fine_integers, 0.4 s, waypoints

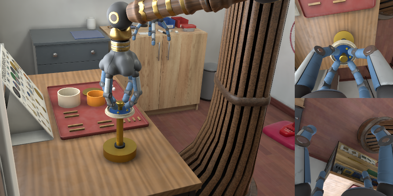R 297 -499 160, 0 0 -100, 0 100 0, 195, tips 0 -110 179, 109 0 179, 0 109 179, -109 0 179. L 505 517 208, 0 0 -100, -59 -81 0, 40, tips 0 30 179, 30 0 179, 0 -29 179, -30 0 178. Base. Camera 520 1506 681, -10 -90 -42, -100 9 4
29733,-49867,16020,-5,-31399,-5,19540,0,-10963,17891,10942,-8,17897,1,10942,17898,-10940,-8,17898,50517,51740,20789,-29864,9751,34,3989,0,3008,17864,2978,27,17859,29,-2941,17905,-2980,47,17832,0,0,0

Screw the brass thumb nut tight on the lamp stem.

29715,-49862,16025,-5,-31389,-19,19540,0,-10956,17894,10935,-12,17900,1,10935,17900,-10935,-12,17900,50539,51707,20789,-31308,-2008,-44,3999,0,3102,17864,2993,27,17857,29,-2926,17908,-2992,47,17828,8,-4,0
